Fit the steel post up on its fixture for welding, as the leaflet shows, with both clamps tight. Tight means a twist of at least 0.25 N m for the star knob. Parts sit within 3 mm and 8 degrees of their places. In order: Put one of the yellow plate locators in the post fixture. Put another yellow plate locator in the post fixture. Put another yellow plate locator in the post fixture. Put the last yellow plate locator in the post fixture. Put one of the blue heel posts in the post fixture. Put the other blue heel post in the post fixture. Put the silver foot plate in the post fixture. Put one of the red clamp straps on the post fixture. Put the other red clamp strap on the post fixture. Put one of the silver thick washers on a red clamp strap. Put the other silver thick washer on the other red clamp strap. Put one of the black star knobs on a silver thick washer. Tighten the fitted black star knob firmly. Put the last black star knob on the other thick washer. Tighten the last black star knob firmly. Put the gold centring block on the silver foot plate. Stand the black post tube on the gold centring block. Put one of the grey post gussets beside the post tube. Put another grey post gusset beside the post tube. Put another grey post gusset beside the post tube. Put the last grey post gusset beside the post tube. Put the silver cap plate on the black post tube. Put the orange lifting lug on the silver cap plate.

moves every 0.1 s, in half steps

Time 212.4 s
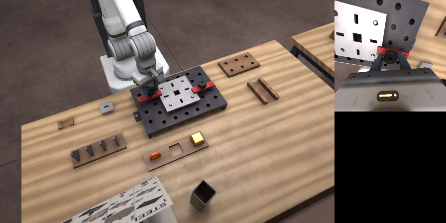C556 R475661380501600499421500439049e437557453

hold
R500500500500476500500
R498500499500434500500
R498502499500406500500
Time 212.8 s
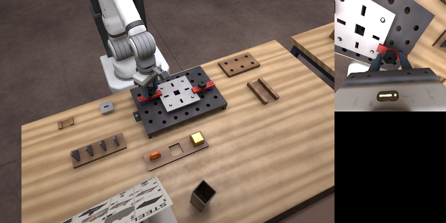C556 R475660379501600500444500417049e437557453

R500502500500396500500
R500500500500394500500
R500498500500394500500
R500498500500396500500
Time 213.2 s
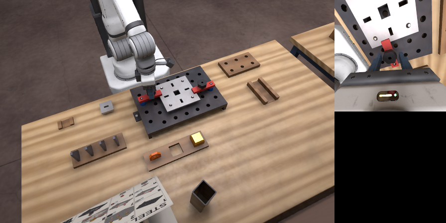C556 R477661379501600500519500402049e437557453

R499500502500396500500
R499500502500394500500
R500500500500394500500
R500500500500394500500
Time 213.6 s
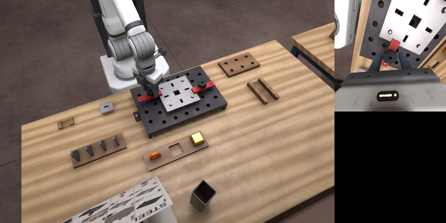C556 R477661380501600501583500444049e437557453

R500500500500394500500
R500500500500394500500
R500498500500396500500
R500498500500396500500
